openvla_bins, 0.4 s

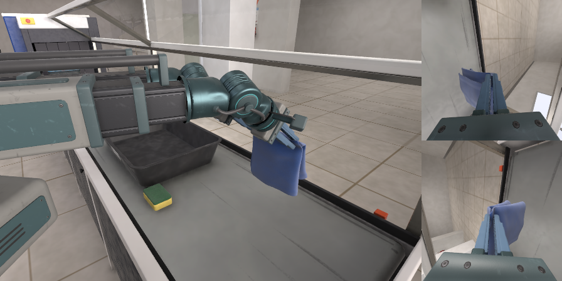R 200 3 585, 63 36 69, -49 87 -1, 9. L 118 -44 685, 64 36 69, 48 -88 0, 4. Camera 529, -1 -91 -42

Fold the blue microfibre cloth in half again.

117 164 136 93 109 169 23 118 164 136 94 109 170 13
